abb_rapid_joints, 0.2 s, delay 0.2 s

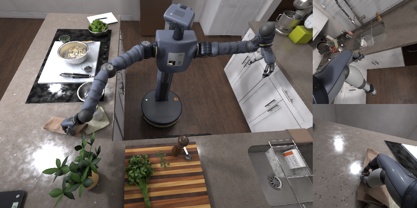R joints 99 50 -121 36 66 -72 116, 611 -719 55, 29 -23 -93, -41 -91 10, 0, tips 15 39 123, 16 55 124, 6 45 62, -10 43 56, -22 42 51. L joints 148 79 -93 108 87 -115 47, 380 440 345, 0 0 -100, -91 -42 0, 96, tips 15 12 123, 21 -106 124, 4 -106 125, -13 -107 122, -28 -104 102. Torso joints 656. Camera 984 -280 965, -52 11 -85, 9 99 7
T_ROB_R: MoveAbsJ [98.6,49.8,-121.4,36.3,65.7,-71.7,116.2], vmax, fine, tool0;
T_ROB_R: g_MoveTo 0.0;
T_ROB_R: Set_thumb [15.0,38.5,123.3];
T_ROB_R: Set_index [16.3,54.8,123.9];
T_ROB_R: Set_middle [6.5,45.3,62.5];
T_ROB_R: Set_ring [-9.8,42.6,55.7];
T_ROB_R: Set_little [-21.6,41.5,51.0];
T_ROB_L: MoveAbsJ [147.7,78.6,-93.0,108.1,87.2,-114.5,46.5], vmax, fine, tool0;
T_ROB_L: g_MoveTo 96.0;
T_ROB_L: Set_thumb [15.0,12.0,123.1];
T_ROB_L: Set_index [21.1,-105.7,124.2];
T_ROB_L: Set_middle [4.0,-106.2,125.3];
T_ROB_L: Set_ring [-12.5,-106.9,121.5];
T_ROB_L: Set_little [-28.1,-104.4,102.2];
Set_torso [655.7];

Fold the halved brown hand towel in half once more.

T_ROB_R: MoveAbsJ [103.0,52.9,-120.4,42.0,65.0,-75.2,115.9], vmax, fine, tool0;
T_ROB_R: Set_thumb [17.5,56.5,116.2];
T_ROB_R: Set_index [18.9,39.1,117.2];
T_ROB_R: Set_middle [6.4,44.5,63.2];
T_ROB_R: Set_ring [-10.0,42.1,55.9];
T_ROB_R: Set_little [-21.2,41.3,51.3];
